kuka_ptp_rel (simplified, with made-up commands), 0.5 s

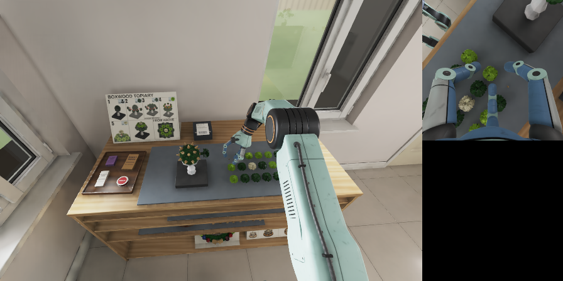R joints 21 53 63 27 76 -26, 558 -114 889, -11 46 -88, 98 -7 -16, 49, tips 0 -33 147, 28 16 147, -29 16 147. Torso joints 269. Base. Head -20 42. Camera 52 181 1526, 70 -25 -67, -34 -94 0

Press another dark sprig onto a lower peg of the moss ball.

PTP_REL {A1 -2.41, A2 0.16, A3 -4.48, A4 -16.30, A5 -8.32, A6 8.74}
GRIP(51.1)
SET_middle({middle_x -0.9, middle_y 1.0, middle_z 0.0})
